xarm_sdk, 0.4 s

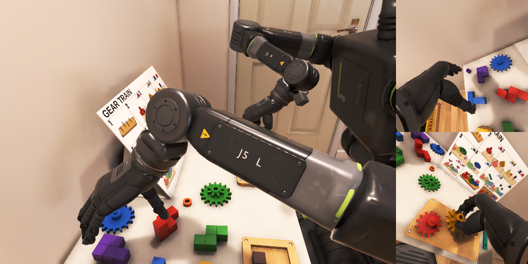R 356 21 850, 0 1 -100, 100 -5 0, 15, tips 15 32 124, 24 62 126, 6 62 125, -10 43 56, -22 42 51. L 618 376 904, 0 0 -100, -97 -25 0, 96, tips 15 12 123, 21 -106 124, 4 -106 125, -13 -107 122, -28 -104 102. Base. Camera 460 637 1235, 10 -86 -50, -99 -9 -4
right.set_servo_cartesian([356.2, 21.3, 849.6, 179.8, -0.4, 87.1])
right.set_gripper_position(134)
right.move_thumb(15.1, 32.0, 123.9)
right.move_index(24.1, 61.9, 125.6)
right.move_middle(5.8, 62.2, 124.8)
right.move_ring(-9.8, 42.6, 55.7)
right.move_little(-22.1, 41.9, 50.8)
left.set_servo_cartesian([618.2, 376.4, 903.9, 179.9, 0.1, -75.3])
left.set_gripper_position(850)
left.move_thumb(15.1, 12.0, 123.1)
left.move_index(21.1, -105.7, 124.2)
left.move_middle(4.0, -106.2, 125.3)
left.move_ring(-12.5, -106.9, 121.5)
left.move_little(-28.1, -104.4, 102.2)
base.move(0.0, 0.0, 0.0)

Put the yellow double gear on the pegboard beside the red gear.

right.set_servo_cartesian([355.3, 21.2, 843.6, 179.7, -0.5, 87.5])
right.set_gripper_position(1)
right.move_thumb(16.9, 46.5, 119.0)
right.move_index(22.2, 52.0, 122.4)
right.move_middle(5.8, 56.4, 122.6)
right.move_ring(-9.9, 42.8, 55.5)
right.move_little(-21.7, 41.9, 50.7)
left.set_servo_cartesian([618.2, 376.5, 903.9, 179.9, 0.1, -75.3])
base.move(0.1, -0.1, 0.0)
